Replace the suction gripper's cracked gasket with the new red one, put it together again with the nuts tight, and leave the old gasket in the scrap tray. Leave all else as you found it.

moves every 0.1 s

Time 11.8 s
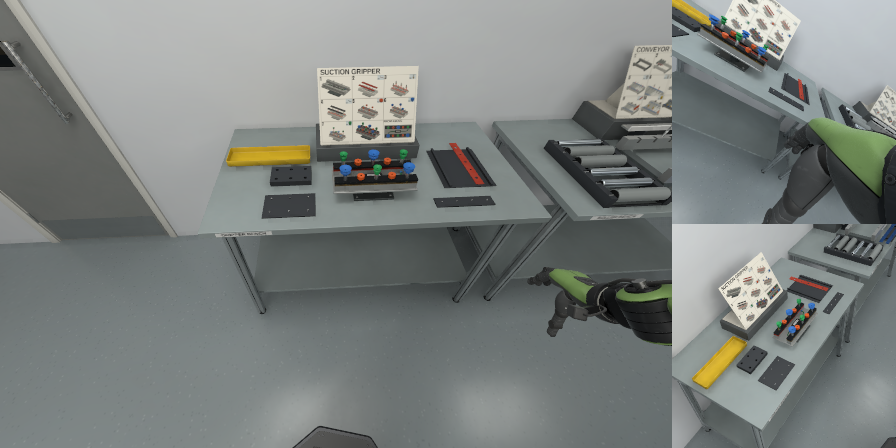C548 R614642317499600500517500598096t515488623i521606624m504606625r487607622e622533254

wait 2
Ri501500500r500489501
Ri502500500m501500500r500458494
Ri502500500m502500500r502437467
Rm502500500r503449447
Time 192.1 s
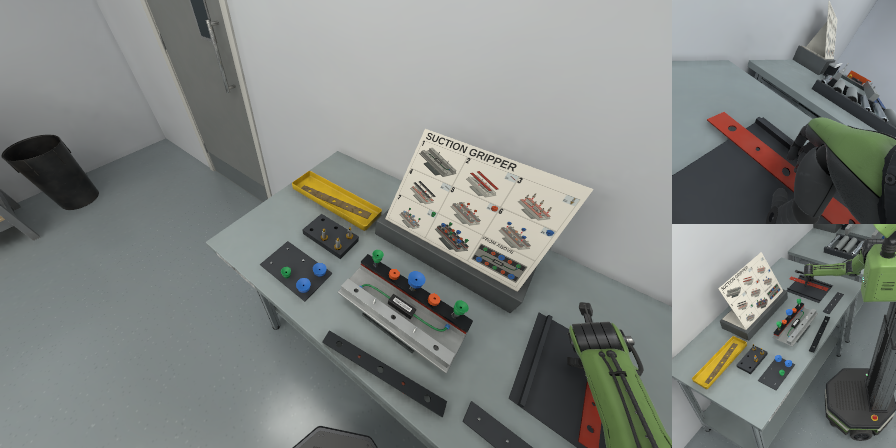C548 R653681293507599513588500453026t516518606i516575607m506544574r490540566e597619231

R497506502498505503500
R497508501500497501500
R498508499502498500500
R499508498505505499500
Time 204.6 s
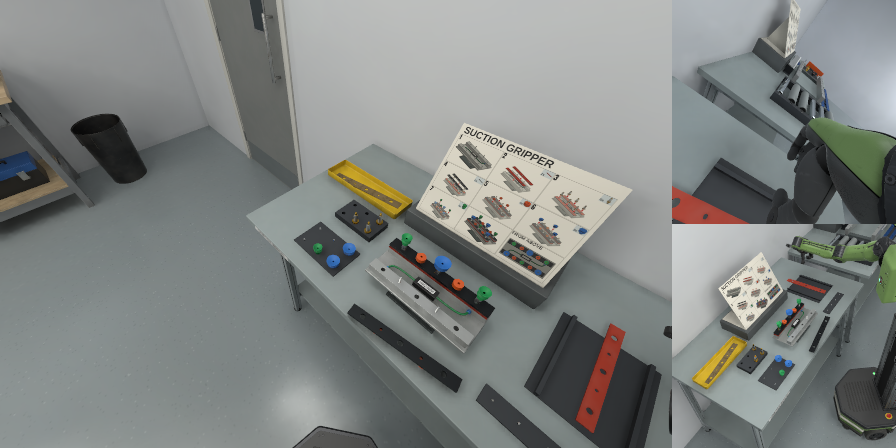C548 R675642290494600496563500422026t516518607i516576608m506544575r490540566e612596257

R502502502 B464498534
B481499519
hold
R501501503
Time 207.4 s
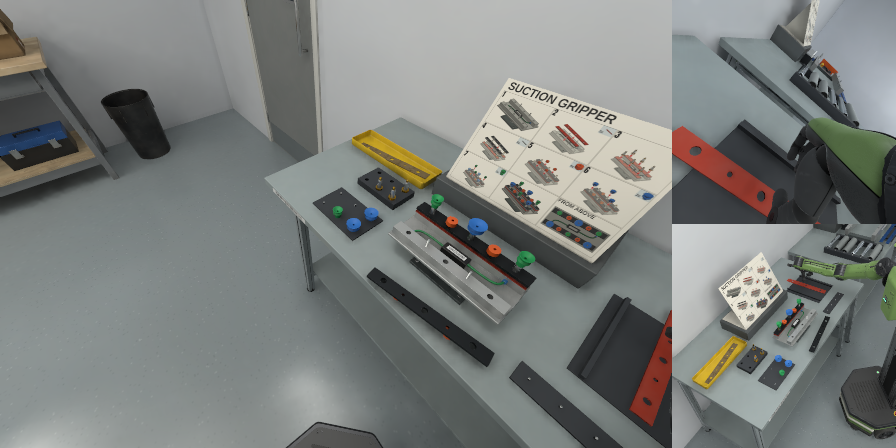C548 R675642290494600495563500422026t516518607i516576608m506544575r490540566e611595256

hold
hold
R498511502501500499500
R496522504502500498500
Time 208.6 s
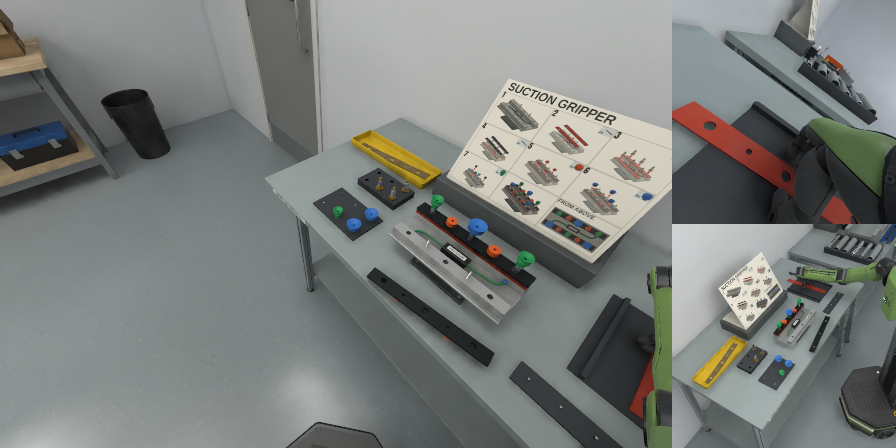C548 R673657292501600500563500423026t516518607i516576608m506543575r490540566e608602255

hold
hold
Ri500495500
Rt499496500
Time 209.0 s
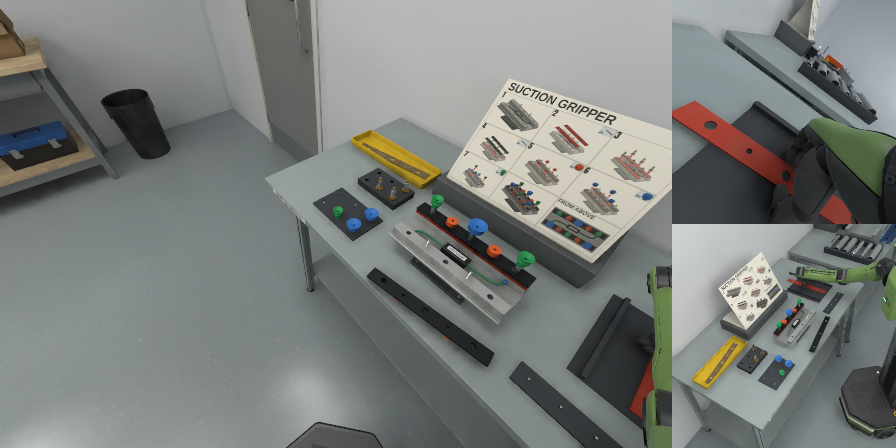C548 R673657292501600501563500423018t517523607i517569607m506543575r490540566e608602255

Ri500495501
R500501500t500496500i501495501
R500501500500500500500t500501500i500501500
Rt501505499i500499499m500500498r500500498
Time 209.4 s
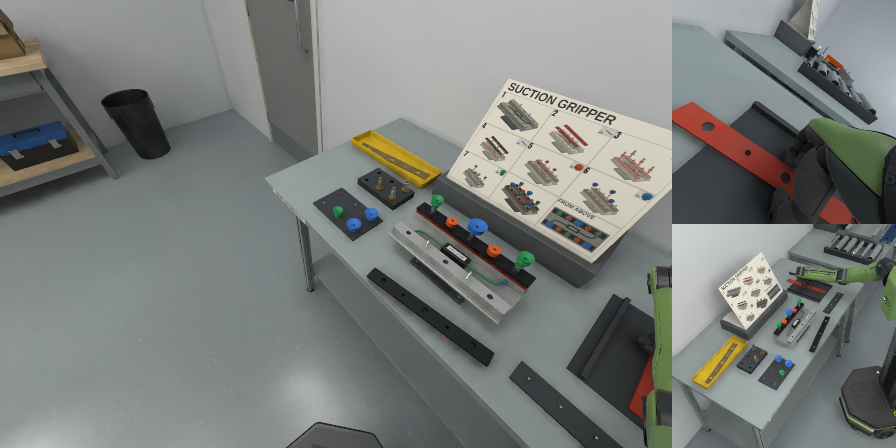C548 R673657292501600501563500422020t516520606i518566607m506544575r490540566e608602255

Rt500506499i500498499m500500497r500500497
Rm500500497
Rt501504499i501495499m500500497r500500497
Rm500500497r500500497
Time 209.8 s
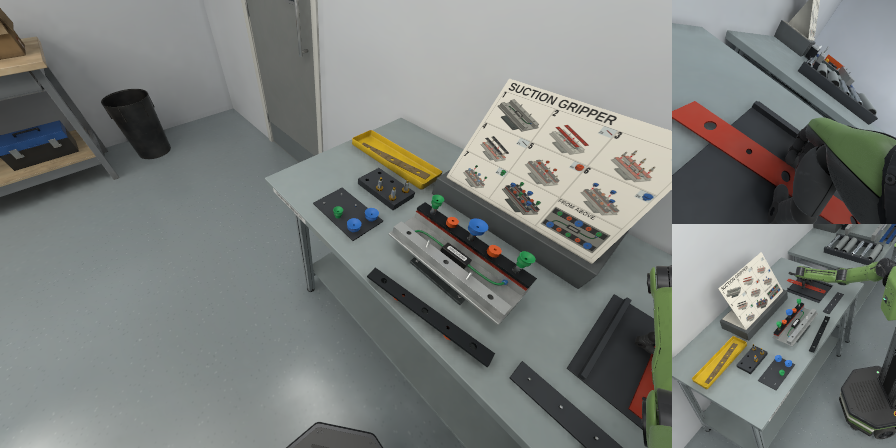C548 R673657292501600501563500423018t516523607i517567608m507544571r490540562e608602255

Ri501495498m500500497
Rm500500497r500500497
hold
Rt500503498m500500497r500501497
hold
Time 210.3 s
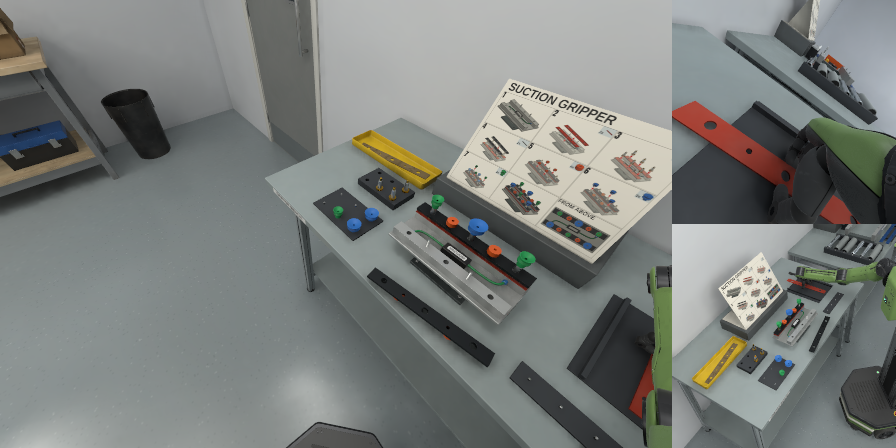C548 R673657292501600501563500423017t517523607i518567608m507544566r490541558e608602255

Rm500500497r500501498
R501498499500501500500
R501494499500503501500
R501486500500504501500m500501498r500501499
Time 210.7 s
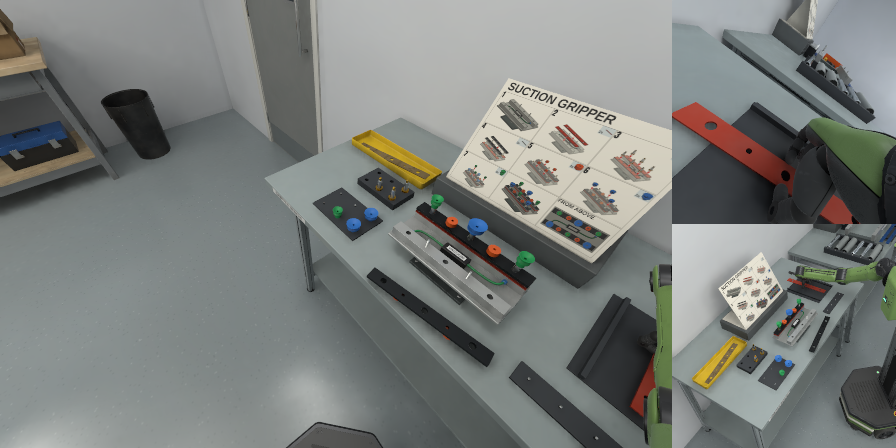C548 R673656292500600500561500421017t517523607i518568608m507544564r490541557e607602255

R499479500500505500500
R499476500500505500500
R500479499500505500500
R500485500
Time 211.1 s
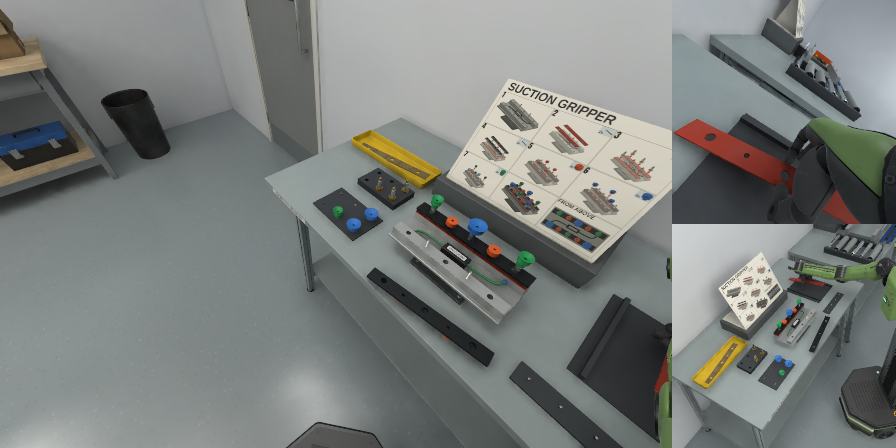C548 R673647292501600500556500417017t517524607i518568608m507545562r490542556e609599256

R499493500500502500500
hold
hold
R500500500
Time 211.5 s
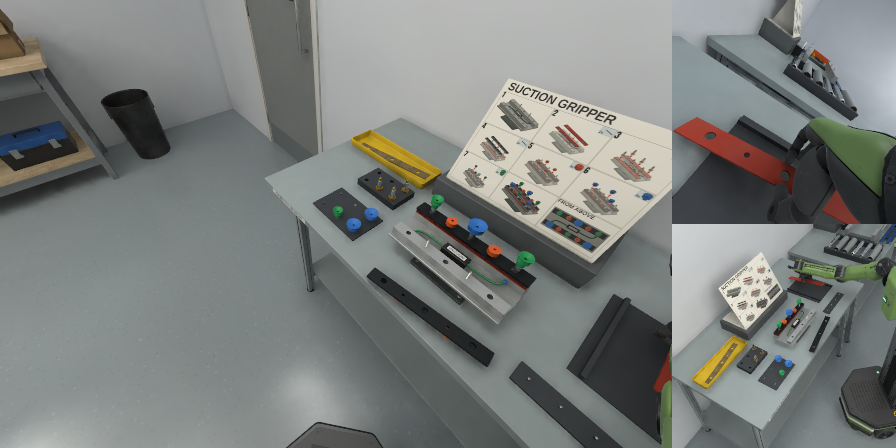C548 R673646292500600500555500416018t517524607i518568608m507545562r490542556e610598257

R500498500
R500493500e500493500
R500485500e500485500
R500478500e500479500
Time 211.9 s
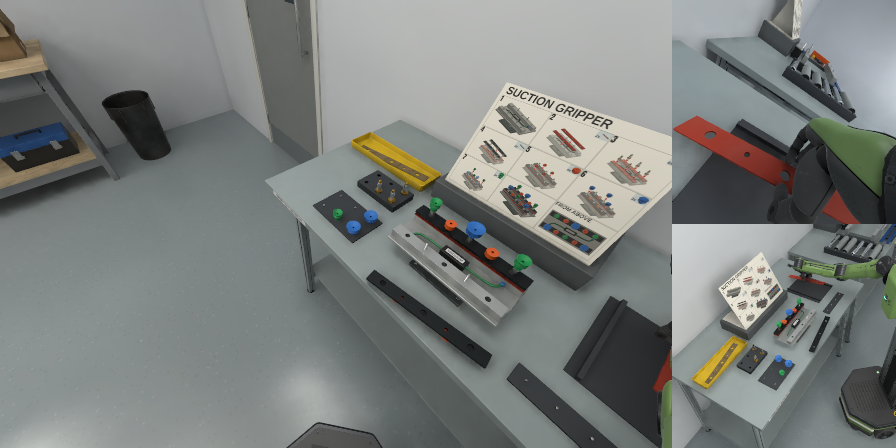C548 R673646292500600500555500416018t517524607i517568608m507545562r490542556e610599257

R499473500e501477500
R499473500e501476500
R500475500e500476500
R500477500e500477500
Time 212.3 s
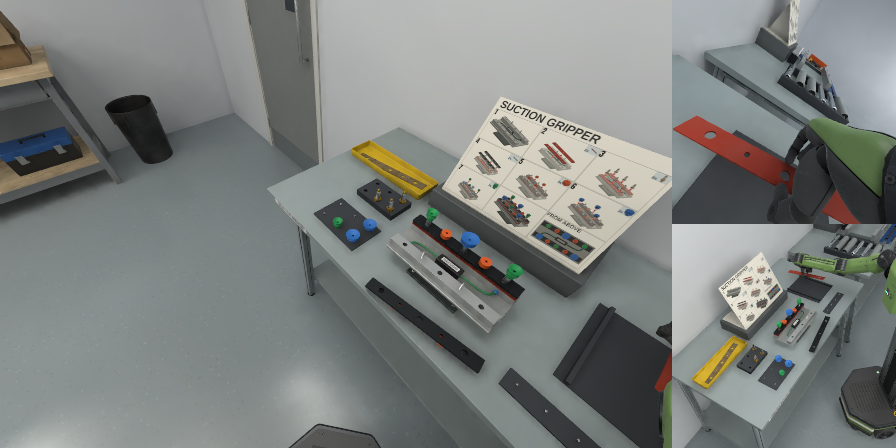C548 R673645292500600500555500416018t517524607i517568608m507545562r490542556e610599257

R500478500e500478500
R499478500e500478500
R499477500e500477500
R500476500e500476500
